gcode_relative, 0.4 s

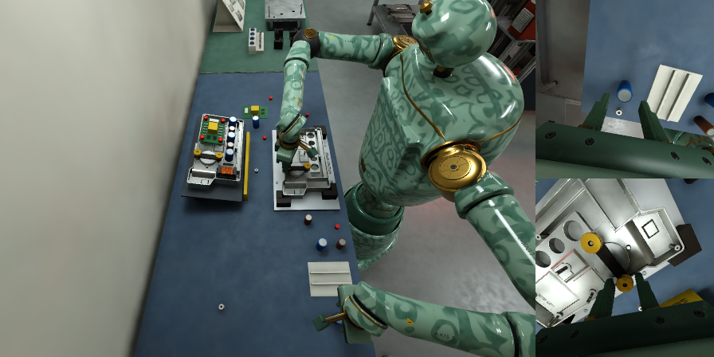R 442 24 86, -1 1 -100, 39 92 0, 33. L 321 504 88, 0 0 -100, 1 -100 0, 47. Base. Camera 504 557 819, 1 -55 -84, -100 0 -1

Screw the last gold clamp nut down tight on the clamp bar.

T1 G91 G1 X0.6 Y-0.3 Z-0.4 A-0.1 B0.0 C22.2 S16.1
